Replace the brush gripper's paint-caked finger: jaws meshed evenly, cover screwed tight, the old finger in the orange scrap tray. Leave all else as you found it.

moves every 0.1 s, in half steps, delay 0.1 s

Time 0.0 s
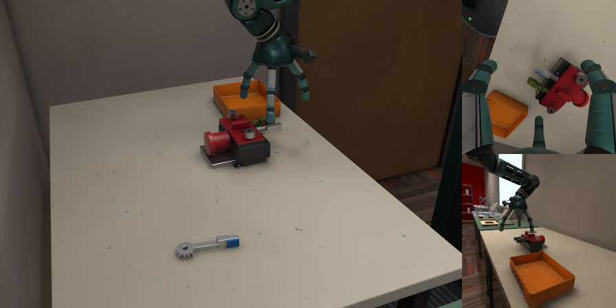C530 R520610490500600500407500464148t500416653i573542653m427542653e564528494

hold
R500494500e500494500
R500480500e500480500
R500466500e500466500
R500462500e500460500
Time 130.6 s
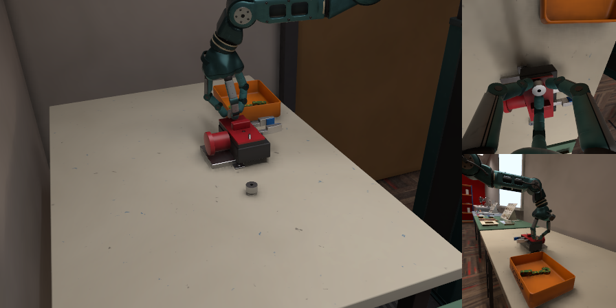C530 R496619499516599495594483469023t500481652i517510652m483510652e568547498

R503500501500578500500t500523487i472484480m528484480
R503498501500604500500t500528483i468482475m532481475
R503496501500610500500t500537473i458476458m542476458
R503498501500612500500t500538471i458476456m543475456
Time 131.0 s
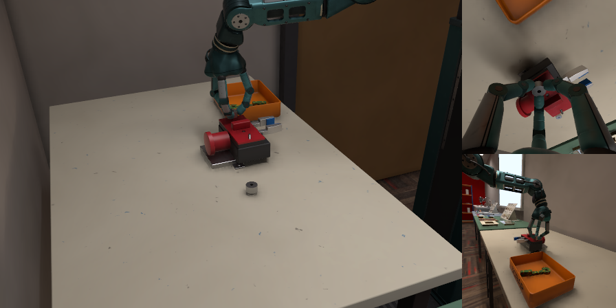C530 R496620499509598485554483418018t500483651i514508650m485509650e565545496

R502496499500610500500t500537472i458476457
R502496499499610498500
R502496499499610498500t500537472i458476455m543475455
R502496499500610500500
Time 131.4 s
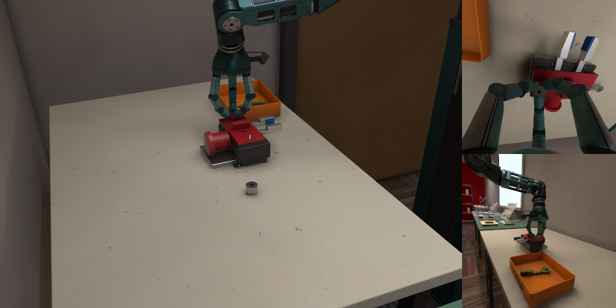C530 R497620499496598483478483404017t500484650i514508650m485509650e558541496

R501496497500610500500
R501496497498610501500
R501496497498612501500
R501496497497610499500
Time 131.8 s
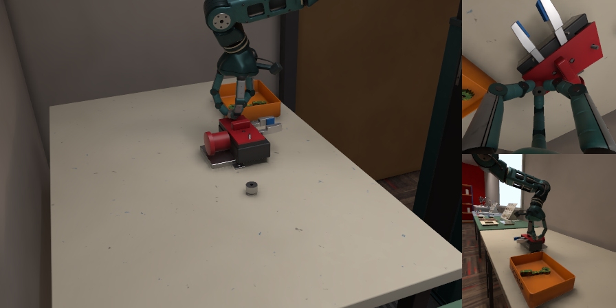C530 R497620499484598493410482459017t500484650i514508650m485509650e552536497

R499496498499610498500
R499496498500610500500m543475454
R499496498501610502500
R499496498499610503500
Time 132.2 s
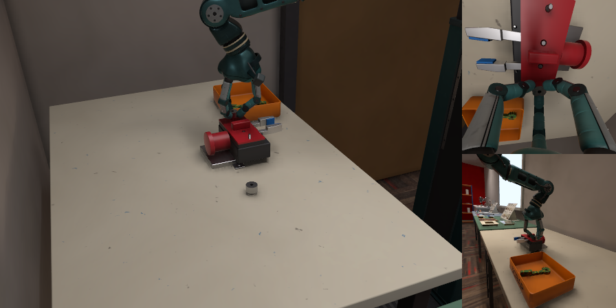C530 R497620498484598506405483527017t500484650i514508650m485509650e551535499

R499496498498610501500i457475454
R497496499498610501500
R498496501501610502500
R498496501501610502500
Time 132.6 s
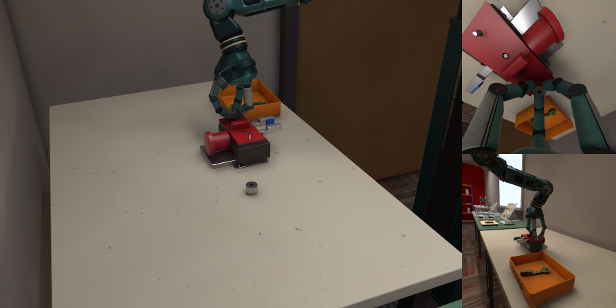C530 R496620498492598516454483587017t500484650i514508650m485509650e555538501

R498496501501610502500
R498496501501612502500
R499496503501612502500
R501496502501610502500t500537472m544475453
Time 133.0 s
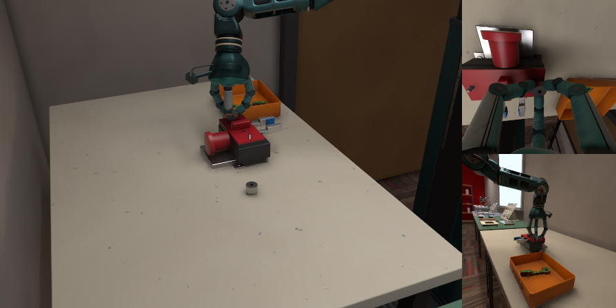C530 R496620498508598516541483589017t500484650i514508650m485509650e562543502

R501498502501610502500
R501498502500610500500
R501496502502608499500
R501496502502578499500
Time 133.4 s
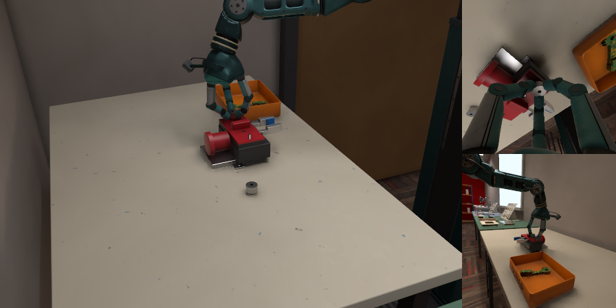C530 R496620499516598507589482542017t500484650i514508650m485509650e567546500

R502496499501534502500
R502496499
hold
hold
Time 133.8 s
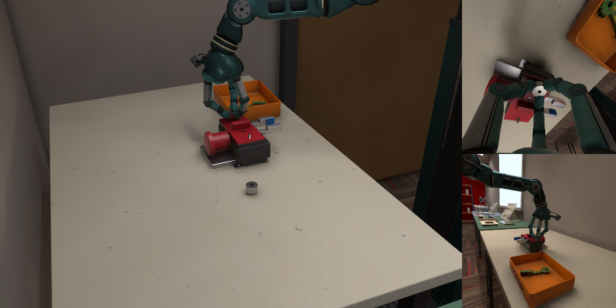C530 R496620499516599505595483528017t500484650i514508650m485509650e568547500

hold
hold
R504494499
hold
R504494499
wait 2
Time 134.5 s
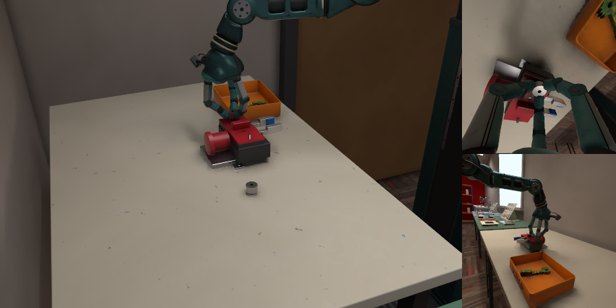C530 R496620499516599505595483528017t500484650i514508650m485509650e569547500

Rt500527483i466481471m535480471
Rt500509496i488493494m512493494
R504492499499494498500t500499500i500500501m500500501
R504492499499482498500t500499500i501500500m499500500
R504494499501448497500t500499499i501500499m499501499
R504496499502412499500t500499499i501500498m498501499
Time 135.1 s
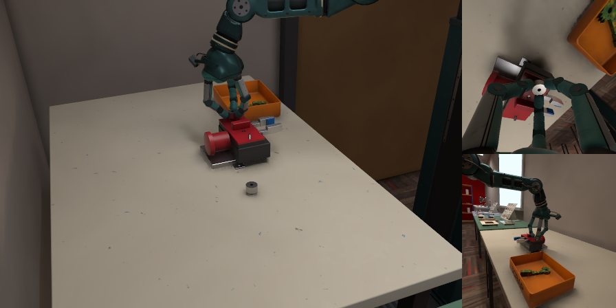C530 R496619499516598508588482544023t500480651i517510652m483510651e568547500

R504498499500394500500t500494500i506503500m494504500
R504500499498390501500t500489501i510506501m491505501
R502500499499388498500t500488501
R500500500499390498500t500494501i505503501m495503501
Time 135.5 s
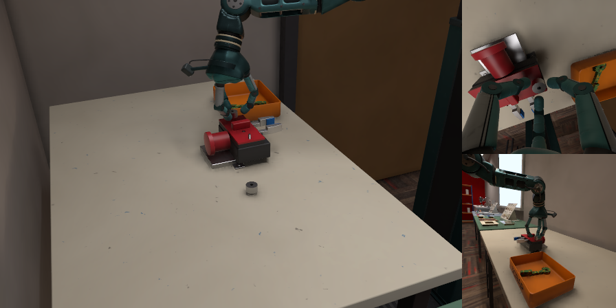C530 R497618498505598517530482594041t500470651i525514652m476514652e563544501

R500500500500390500500t500499501
R503500501500390500500
R503500501499390498500
R501500502499390498500
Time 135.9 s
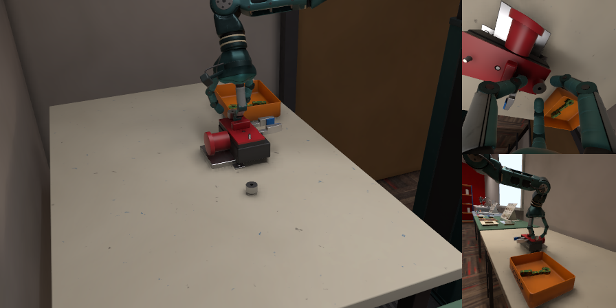C530 R497619499491598516453482586045t500469652i527515652m474515652e557539502

R501498502500390500500
R500498500500390500500
R500500500500390500500
R501500502500390500500
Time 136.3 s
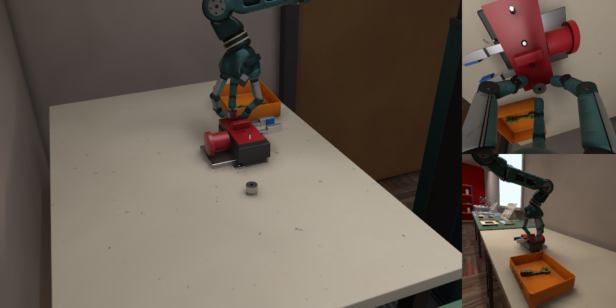C530 R497618499482598504405482525045t500469652i527515652m474515652e552536500

R501500502502390499500
R500498500502392499500
R498498501502390499500
R498500501500390500500
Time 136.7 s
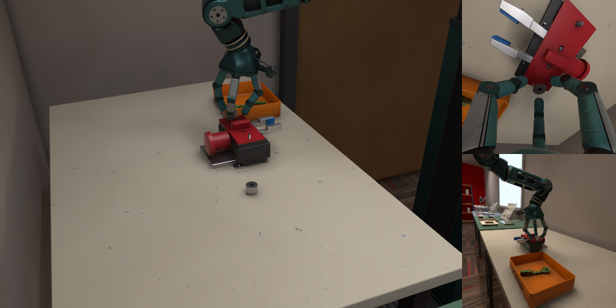C530 R497618499485598491416482449045t500469652i527515652m474515652e553537497

R498502501500390500500
R500500500502390499500
R500500500502390499500
R497500499500390500500
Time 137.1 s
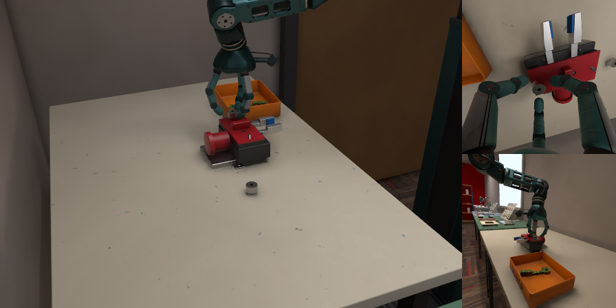C530 R497618499497598483479483404045t500469652i527515652m474515652e558541496

R497500499500390500500
R499500498501390502500
R500500500501390502500
R500500500500390500500
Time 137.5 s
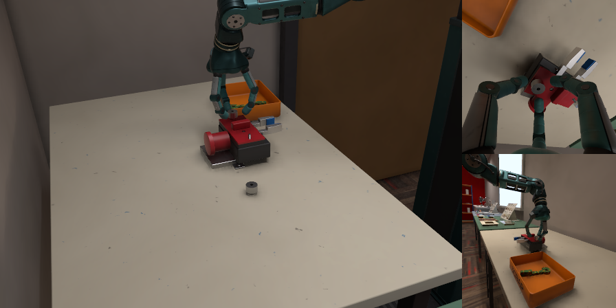C530 R496618499510598486555482419045t500469652i527515652m474515652e565545496

R499502498500390500500
R499504498498398501500
R500502500499436503500
R499500503501476502500
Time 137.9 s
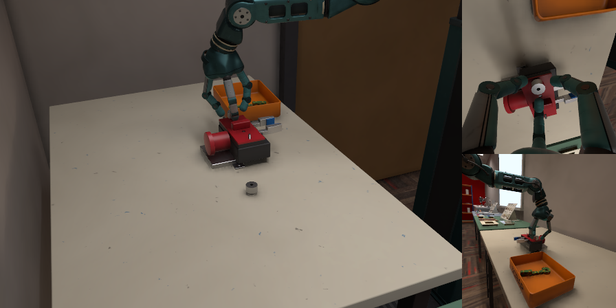C530 R496619499516599495595483473045t500469652i527515652m474515652e568547498

hold
R502500499500500500500
R502500499
hold
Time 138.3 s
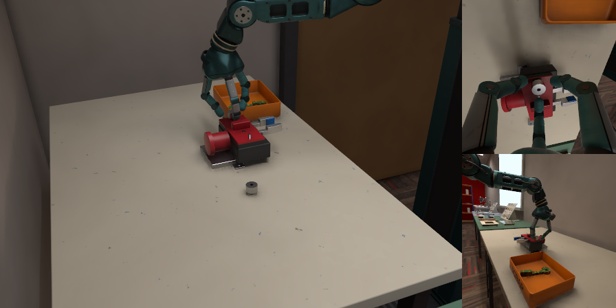C530 R496619499516599495595483473045t500469652i527515652m474515652e569547498

hold
hold
R500502500
R500504500
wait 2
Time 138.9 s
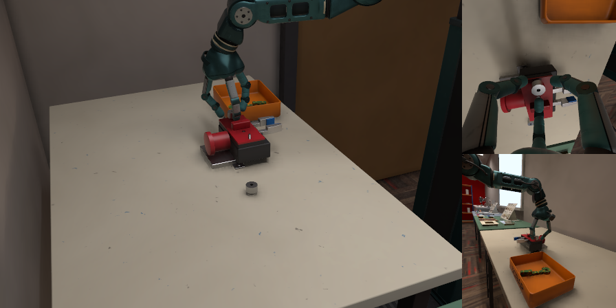C530 R497619499517599495595483473045t500469652i527515652m474515652e569547498

R498500501
hold
Rt500505500i496498500m504498500
Rt500511500i491495500m508495500
R500500500500504500500t500512500i490494500m510494500
R500500500500508500500t500504498i495497498m505497498
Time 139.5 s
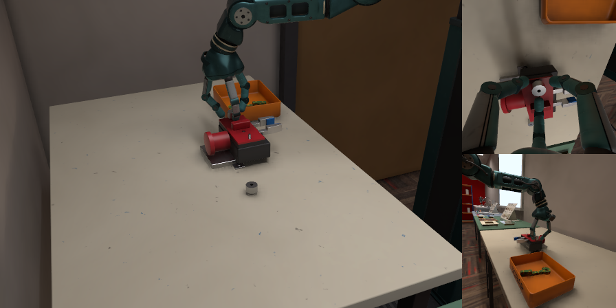C530 R496619499516599495595483473033t500476653i522513653m478513652e568547498

R500500500500530500500t500518491i477487487m522487487
R501500502499568498500t500531480i463479470m536479470
R501498502500598500500t500535477i461477464m540477464
R501498502500608500500t500536475i460477461m541476461
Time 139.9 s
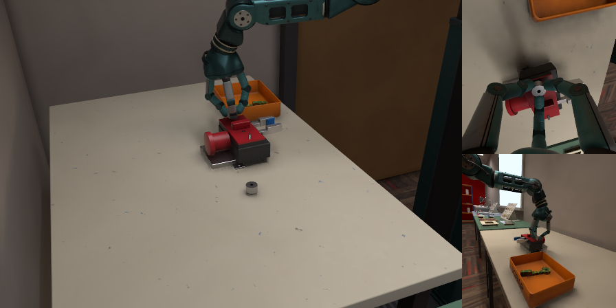C530 R496620499514598490580482442018t500482650i514508650m485509650e566546497

R503498501500610500500t500538471i457475454m544475454
R503498501500610500500
R502498499500610500500m544475453
R502496499499612498500
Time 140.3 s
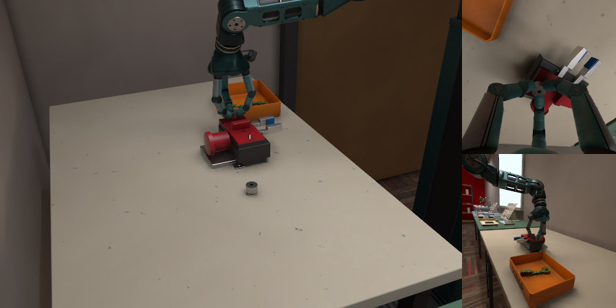C530 R496620499502598483514483403017t500483650i514508650m485509650e561542496

R502496499499612498500
R502498499499610498500
R502498499500610500500
R501496497498610501500
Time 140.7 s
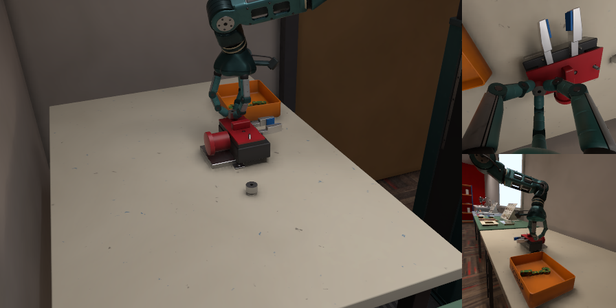C530 R497620499489599487438483423017t500484650i514508650m485509650e553537496

R501496497498610501500
R499498498498610501500
R499498498500610500500
R499496498500610500500
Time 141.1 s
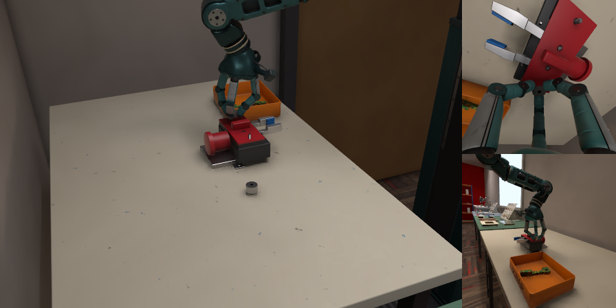C530 R497620499483598499402483491017t500484650i514508650m485509650e550534498

R499498498498610501500
R497498499498610501500
R498498501499610503500
R498498501501610502500
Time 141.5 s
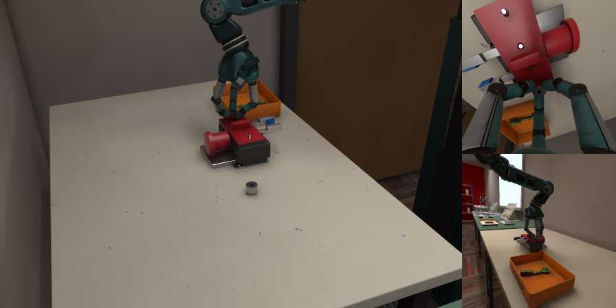C530 R496620498488599512426483565017t500484650i514508650m485509650e553536501

R498498501501610502500
R498498501501610502500
R498498501501610502500
R499498503501610502500
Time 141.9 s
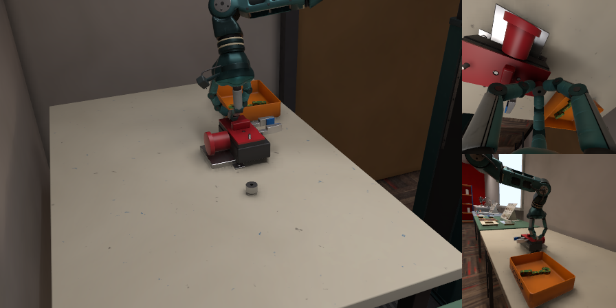C530 R496620498500598518496482598017t500484650i514508650m485509650e560542502

R499498503501610502500
R499498503501610502500
R501498502502610499500
R501498502502610499500
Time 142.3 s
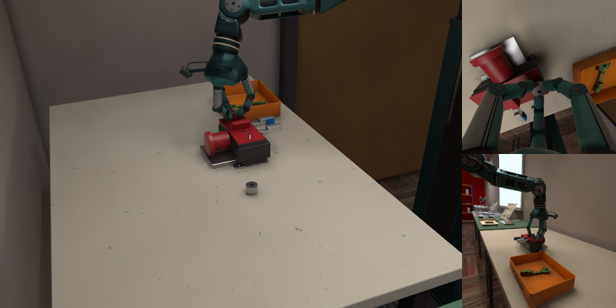C530 R496620499512598512569483570017t500484650i514508650m485509650e566546501

R501498502501590502500
R500498500501548502500
hold
hold
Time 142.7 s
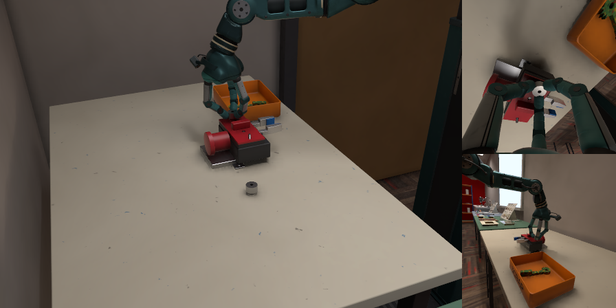C530 R496620499516599504595483527017t500484649i514508650m485509650e568547500

hold
Rt500536473i456476454m544475452
R502496499i456476454
Ri456476454
Ri456476454m544475452
Ri456476454
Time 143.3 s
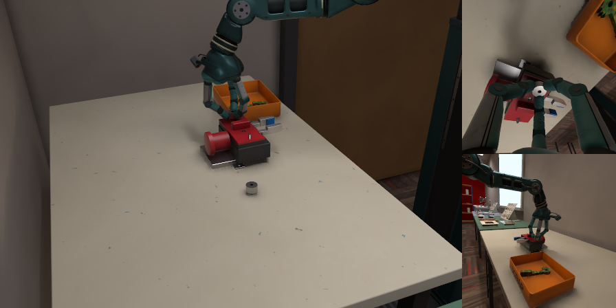C530 R496620499516599505595483527017t500484649i514508650m485509650e568547500

Ri456477454
Ri456477454m544475452
Rt500522487i471485479m530484478
Rt500502499i496498499m504498499
R499494498500496500500t500499500i501500500m499500500
R499494498500492500500t500499500
R502496499500472500500t500499499i500500499m499500499
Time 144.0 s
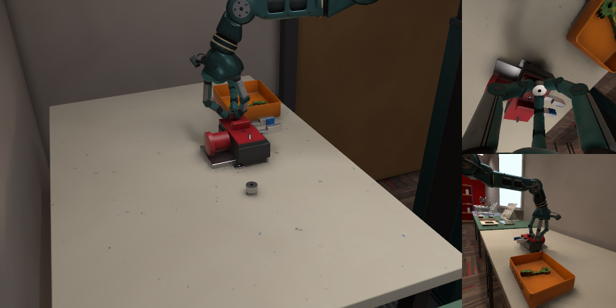C530 R496619498516599505594483530022t500481650i517510651m483510651e568547500

R502498499502434499500t500498499i500500499m499501499
R502498499502406499500t500491501i507504500m492504501
R501498497499396498500t500488502i510506501m491505502
R502500499497396499500i510506502
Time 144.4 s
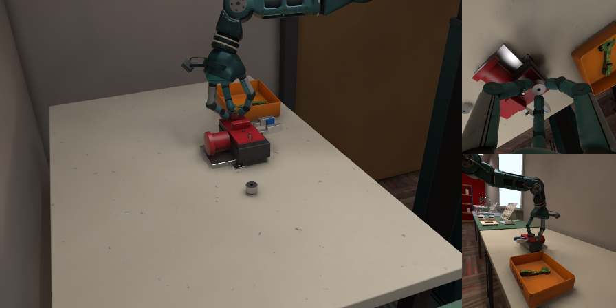C530 R496619498511598514561482577036t500474651i522513651m478513651e565545501

R502500499498394501500t500496501i505503501
R502500499500394500500t500499501
R500500500500396500500
R503500501499396498500
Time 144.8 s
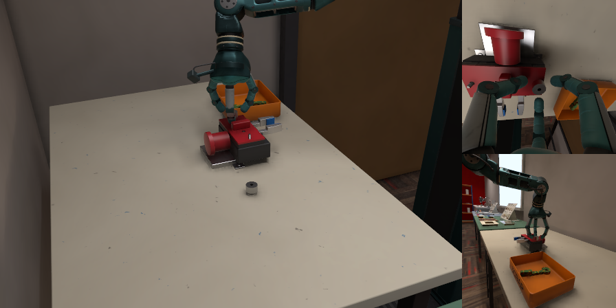C530 R496619498498598518489482598045t500469652i527516652m474515652e559541502

R503500501500394500500
R501498502500394500500
R501500502500396500500
R501500502499396498500
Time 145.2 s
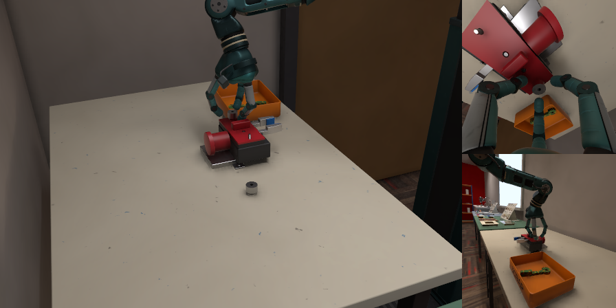C530 R496619499486598511424482563045t500469652i527516652m474515652e553537501

R500500500502396499500
R500498500502396499500
R501500502500394500500
R500498500500394500500
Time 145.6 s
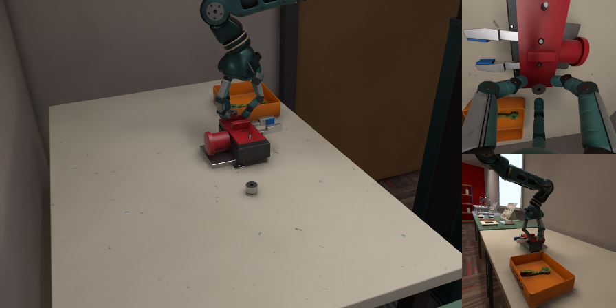C530 R496619499482598498402482492045t500469652i527516652m474515652e551535499

R500500500502396499500
R500500500502396499500
R498500501500394500500
R498500501500394500500
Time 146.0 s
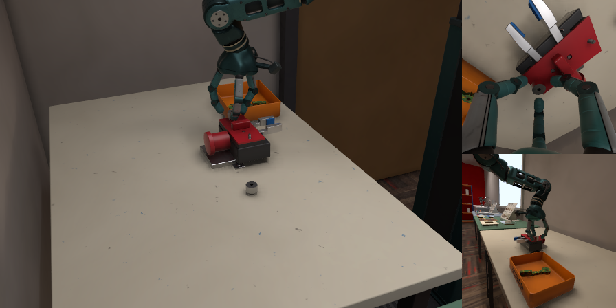C530 R496619499488598486435482426045t500469652i527516652m474515652e554537496

R498500501500394500500
R498500501500396500500
R500500500501396502500
R499500498501394502500
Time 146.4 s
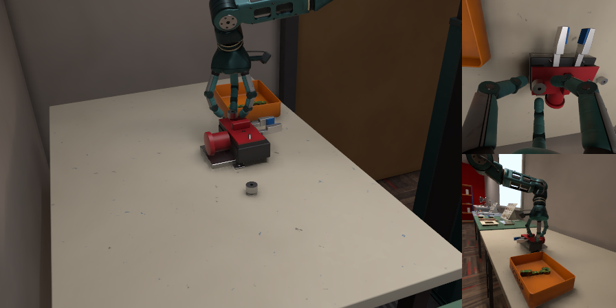C530 R496619499501598482505482402045t500469652i527516652m474515652e560542496

R499500498501394502500
R497500499500396500500
R499504498500396500500
R500504500501414502500
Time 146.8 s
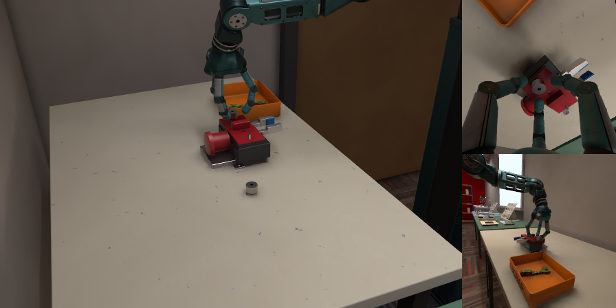C530 R496619498514598488573482434045t500469652i527516652m474515652e565545497

R501502502501456502500
R501500502
hold
hold
R500500500500500500500
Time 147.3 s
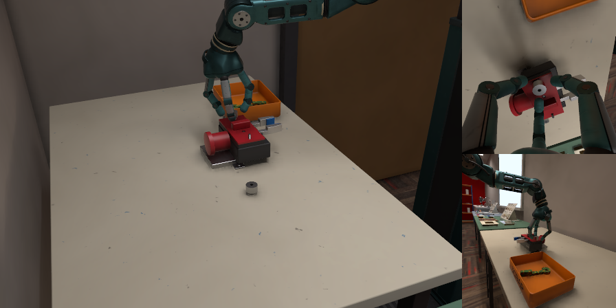C530 R496619499515599491584483449045t500469652i527516652m474515652e567546497

Rt500502500i499499500m501499500
Rt500508500i494497500m506496500
R502500499500502500500t500512500i491495500m510494500
R502500499500506500500t500511500i491495500m510494500
R500500500500514500500t500505500i495497500m504498500
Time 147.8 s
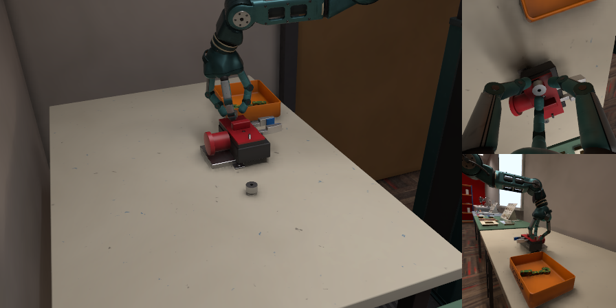C530 R496619499515599491584483448027t500479653i520511652m482510652e567546497

R500500500500544500500t500501500i496498500m503498500
R503502501500578500500t500505498i495497498m506497497
R503502501500596500500t500517492i482489490m520489489
R503500501500600500500t500527485i471483479m531482478
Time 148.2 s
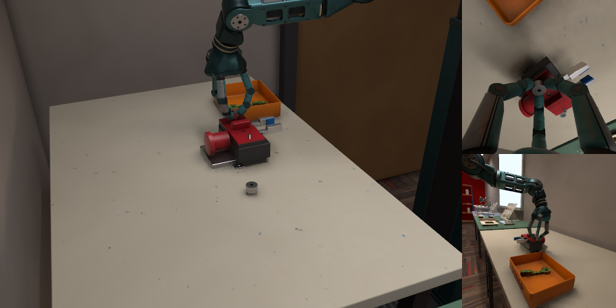C530 R496620499508599485550483415020t500481652i516509652m484509652e564545496

R502500499499602498500t500531480i466480472m536479470
R502498499499600498500t500529481i467481473m534480471
R504498499500600500500t500527483i469482476m532481474
R504498499500600500500t500526484i470483477m532482475
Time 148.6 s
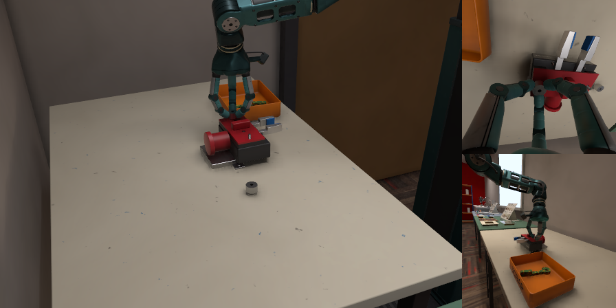C530 R496620499496598483479483404018t500483651i515509651m485509651e558541496

R503498497499600498500
R503498497499600498500
R501498497500600500500
R500498496500600500500
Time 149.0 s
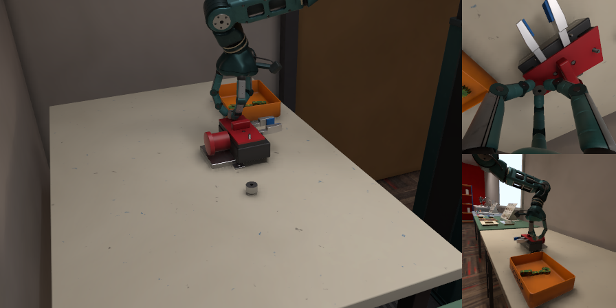C530 R497620499485599492415483450018t500483651i515509651m485509652e552536497

R500498496498600501500t500524486i471484479m530482477
R500498496498600501500t500519490i477487485m525485483
R499498496498600501500
R499498496498596501500t500518491i478488486m524486484
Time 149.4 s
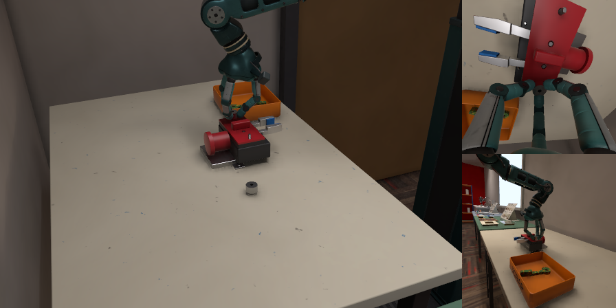C530 R497620499483598503402483511018t500483651i515509651m485509652e550534499

R499498498498564501500t500520490i477487485m525485483
Rt500518490i479488486m523486484
R499500498500504500500t500520489i476487484m526485482
Rt500522488i474485482m528484480
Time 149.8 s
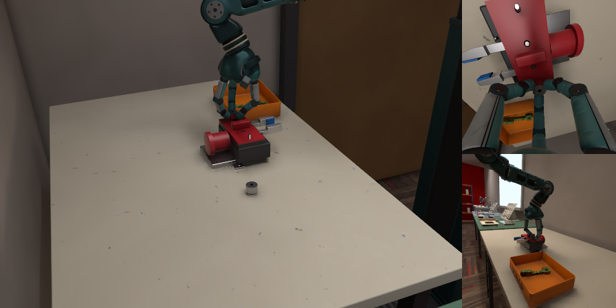C530 R497620499484599507409483538019t500483652i515509651m485509652e551535500

Rt500524486i472484479m531482477
R499498498498504501500m530482477
R499498498501540502500
R497500497501584502500i472484480
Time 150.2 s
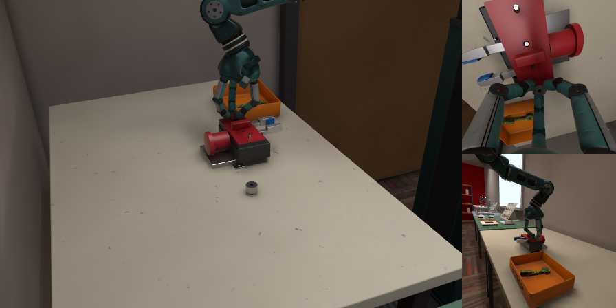C530 R497620499485599509414483548018t500483651i515509651m485509652e551535500

R497498497501608502500
R497498497498608501500
R497498499498572501500
R498498501501530502500t500522487i470483478m531482476
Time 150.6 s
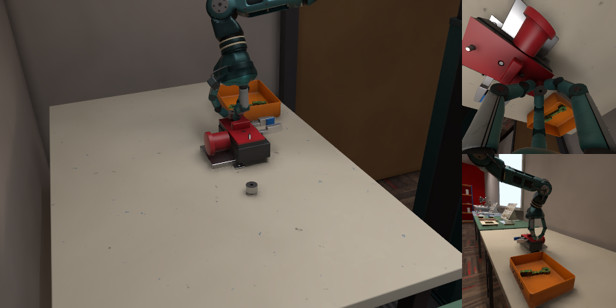C530 R496620498494599516463483591018t500485651i516509651m484509652e556539502

hold
hold
Rt500521488i470484478m532482475
hold
R499500503500522500500i470484478m533482475
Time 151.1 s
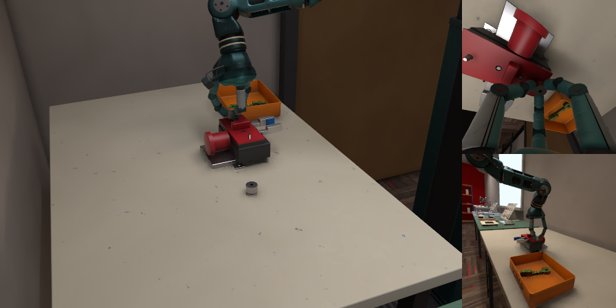C530 R497620498494598516465483592018t500485651i516509651m484509652e557539502

R497500503500564500500i470484478m533482475
R496500501500598500500i470485478m532482475
R496500501501614502500i470485478m532482475
R497500503501594502500i469484478m533482474
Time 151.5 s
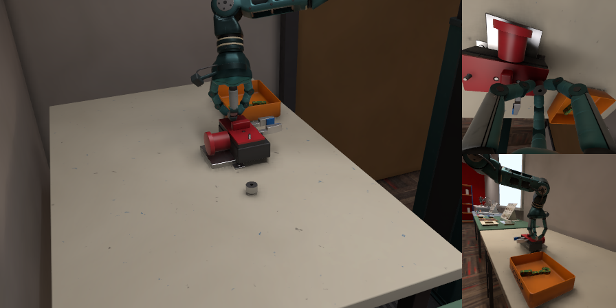C530 R496620498503599517514483598018t500485650i516509651m484509652e561543501

R501500504500550500500t500520489i469485478m533482475
Ri469485478m534482474
Ri469485478m534482474
R501500502501502502500t500520489i470486479m533482474
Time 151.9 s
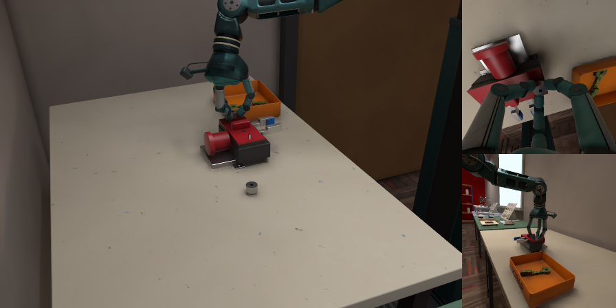C530 R496620498508599515544483588018t500485651i516509651m484509652e563544501

Ri470486479m533483474
Rt500519489i470486479m533483474
R501500504502522499500t500519490i470486479m533483475
R500500504502564499500i469486479m533483475
